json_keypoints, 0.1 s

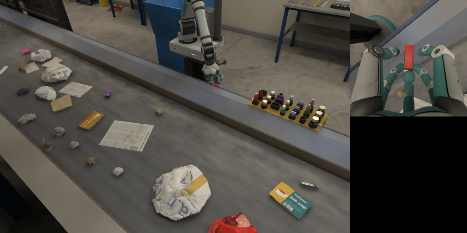R 311 393 227, -12 5 -99, 99 1 -12, 40, tips 0 -45 147, 42 -14 146, 11 15 150, 13 -17 93, -17 -7 150. Base. Camera 1489 1169 1189, -53 -52 -66, -64 76 -8
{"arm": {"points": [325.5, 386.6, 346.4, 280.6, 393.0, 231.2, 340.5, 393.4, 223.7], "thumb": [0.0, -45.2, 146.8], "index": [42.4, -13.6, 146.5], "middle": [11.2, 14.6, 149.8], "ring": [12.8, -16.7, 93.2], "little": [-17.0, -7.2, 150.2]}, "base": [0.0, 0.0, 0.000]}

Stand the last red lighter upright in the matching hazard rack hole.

{"arm": {"points": [279.1, 445.9, 360.1, 248.5, 443.5, 242.0, 293.0, 449.1, 238.8], "thumb": [0.0, -45.3, 146.8], "index": [42.5, -13.7, 146.4], "middle": [4.6, 8.8, 146.1], "ring": [12.6, -16.9, 93.7], "little": [-9.7, -2.4, 146.8]}, "base": [0.0, 0.2, 0.000]}
